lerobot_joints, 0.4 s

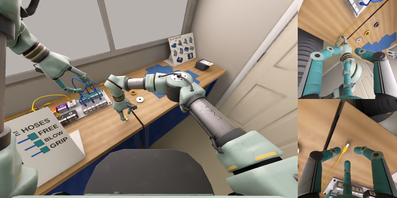R joints 87 -12 -100 68 -118 96 107, 470 156 58, 0 0 -100, -57 82 0, 40, tips 0 -28 147, 24 14 147, -24 14 147. L joints 143 -14 130 111 38 88 -77, 458 289 306, 23 -35 -91, 92 39 9, 45, tips 0 30 147, 26 -15 147, -26 -15 147. Torso joints 391. Base. Head 0 46. Camera 107 2 577, 69 0 -72, 0 -100 0
{"right_j1.pos": 87.4, "right_j2.pos": -12.2, "right_j3.pos": -100.3, "right_j4.pos": 68.1, "right_j5.pos": -118.0, "right_j6.pos": 95.9, "right_j7.pos": 106.6, "right_grip.pos": 28, "right_thumb_x.pos": 0.0, "right_thumb_y.pos": -28.2, "right_thumb_z.pos": 146.9, "right_index_x.pos": 24.2, "right_index_y.pos": 13.7, "right_index_z.pos": 146.6, "right_middle_x.pos": -24.4, "right_middle_y.pos": 14.1, "right_middle_z.pos": 146.7, "left_j1.pos": 143.5, "left_j2.pos": -13.9, "left_j3.pos": 130.2, "left_j4.pos": 111.2, "left_j5.pos": 38.4, "left_j6.pos": 87.9, "left_j7.pos": -76.8, "left_grip.pos": 31, "left_thumb_x.pos": 0.0, "left_thumb_y.pos": 30.1, "left_thumb_z.pos": 147.0, "left_index_x.pos": 26.4, "left_index_y.pos": -15.1, "left_index_z.pos": 146.9, "left_middle_x.pos": -26.3, "left_middle_y.pos": -15.1, "left_middle_z.pos": 146.9, "t1.pos": 391.4, "forward.pos": 0.0, "left.pos": 0.0, "turn_left.pos": 0.0, "pan.pos": 0.1, "tilt.pos": 45.8}

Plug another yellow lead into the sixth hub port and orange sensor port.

{"right_j1.pos": 83.1, "right_j2.pos": -13.0, "right_j3.pos": -102.2, "right_j4.pos": 65.6, "right_j5.pos": -119.8, "right_j6.pos": 92.6, "right_j7.pos": 107.1, "right_grip.pos": 21, "right_thumb_x.pos": 0.0, "right_thumb_y.pos": -22.2, "right_thumb_z.pos": 146.9, "right_index_x.pos": 20.2, "right_index_y.pos": 11.7, "right_index_z.pos": 146.6, "right_middle_x.pos": -20.4, "right_middle_y.pos": 11.1, "right_middle_z.pos": 146.7, "left_j1.pos": 143.5, "left_j2.pos": -13.9, "left_j3.pos": 130.2, "left_j4.pos": 111.2, "left_j5.pos": 38.4, "left_j6.pos": 87.9, "left_j7.pos": -76.8, "left_grip.pos": 31, "left_thumb_x.pos": 0.0, "left_thumb_y.pos": 30.1, "left_thumb_z.pos": 147.0, "left_index_x.pos": 26.5, "left_index_y.pos": -15.2, "left_index_z.pos": 146.8, "left_middle_x.pos": -26.4, "left_middle_y.pos": -15.3, "left_middle_z.pos": 146.9, "t1.pos": 391.4, "forward.pos": -0.1, "left.pos": -0.1, "turn_left.pos": 0.0, "pan.pos": 0.1, "tilt.pos": 45.9}
